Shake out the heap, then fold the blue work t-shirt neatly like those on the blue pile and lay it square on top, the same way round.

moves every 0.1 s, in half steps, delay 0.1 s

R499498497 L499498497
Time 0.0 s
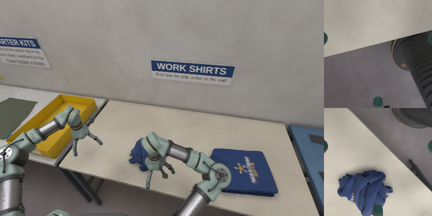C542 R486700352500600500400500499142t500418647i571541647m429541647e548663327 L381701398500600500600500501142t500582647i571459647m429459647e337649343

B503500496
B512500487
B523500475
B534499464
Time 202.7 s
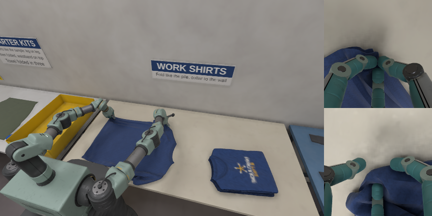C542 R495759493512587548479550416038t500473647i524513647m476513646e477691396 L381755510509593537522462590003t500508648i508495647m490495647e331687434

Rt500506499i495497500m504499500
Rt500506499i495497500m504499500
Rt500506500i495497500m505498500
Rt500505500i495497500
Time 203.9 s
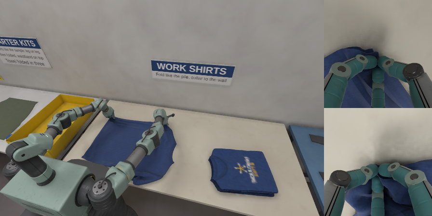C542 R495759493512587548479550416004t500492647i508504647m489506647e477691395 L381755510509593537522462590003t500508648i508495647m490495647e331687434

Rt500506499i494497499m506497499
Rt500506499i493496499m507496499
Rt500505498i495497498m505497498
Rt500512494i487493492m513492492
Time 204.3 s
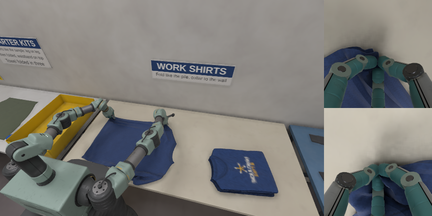C542 R495759493512587548479550416001t500494649i507504649m489506649e477691395 L381755510509593537522462590003t500508648i508495647m490495647e331687434

Rt500518490i479488485m521488486
Rt500522487i475486481m526485482
R497498493
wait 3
R498500492
hold
hold
R498500492
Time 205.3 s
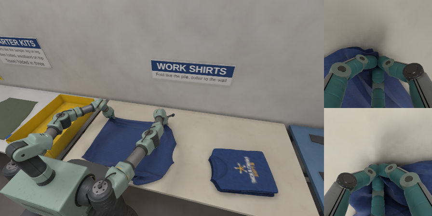C542 R495759493512587548479550416000t500495648i506504649m490506649e476691396 L381755510509593537522462590003t500508648i508495647m490495647e331687434

hold
R497502493
hold
hold
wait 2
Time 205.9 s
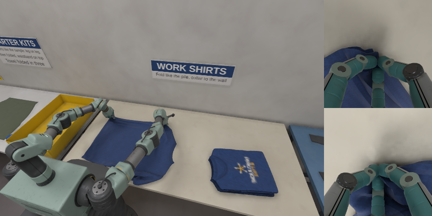C542 R495759493512587548479550416000t500495648i506504649m490506649e476691396 L380754510509593537522462590003t500508648i508495647m490495647e331687434

R498502492
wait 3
R497484489 L498490492503500499500
R497464486503500499500 L496482488507500500500
R497448482 L493476484511500497500
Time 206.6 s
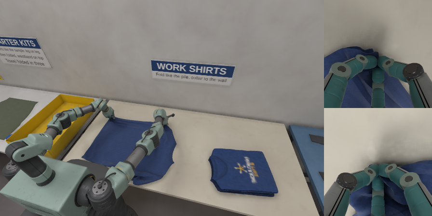C542 R495759492512587548479550416000t500495648i506504649m490506649e477691396 L381754510509592537522462590003t500508648i508495647m490495647e331687434

R497436477 L494474480511500497500
R496434472505500499500 L493474477512500496500
R495438469505500499500 L493476477511500497500
R495442466505500499500i475485481 L492478479511500497500
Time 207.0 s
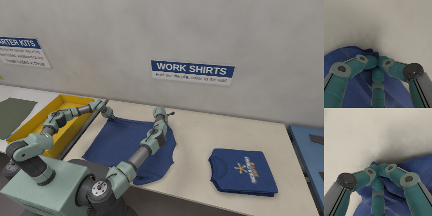C542 R495750490513586550479552417000t500495648i506504649m490506649e485684391 L380751508511590543522456587003t500508648i508495647m490495647e324685434

R494446464505500499500 L493480477511500497500
R493446458505500499500 L493480477511500497500
R492448455507500500500 L493482477511500497500
R491450450507500500500 L493482477511500497500
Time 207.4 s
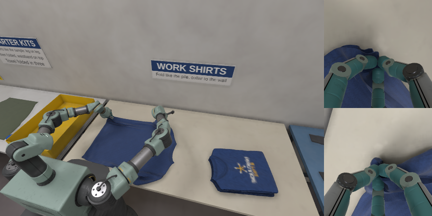C542 R494742485514584553480555419000t500495648i506504649m490506649e493677385 L379748505512587548521451584003t500508648i508495647m490495647e317684433

R491454450505500499500 L493484477511500497500e476494497
R492466463e523472474 L495488481e482494499
L496492488e494496499
R497490489
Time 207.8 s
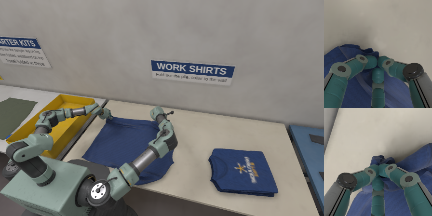C542 R493736478514582555480557420000t500495648i506504649m490506649e500671379 L378746502513584552521446582003t500508648i508495647m490495647e313682433

hold
hold
hold
R498496496
hold
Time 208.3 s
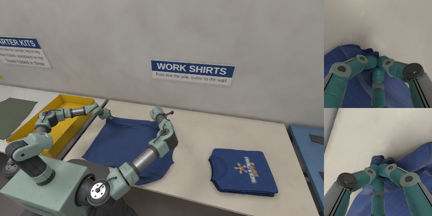C542 R493736478514582555480557420000t500495648i506504649m490506649e500669378 L378746502513584552521446582003t500508648i508495647m490495647e312682433

L499496497501500498500
hold
hold
hold
R494498480503500499500 L496498491504500500500
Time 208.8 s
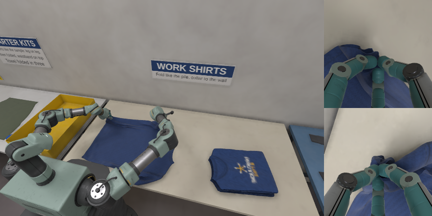C542 R493736478514582555480557420000t500495648i506504649m490506649e500669378 L378746502513584553520446581003t500508648i508495647m490495647e312682433

R489498461505500499500 L493500484507500500500
R486498442508500498500 L492502479510500499500
R483498436510500499500 L491502476511500497500
R483500436508500498500 L492502474512500496500
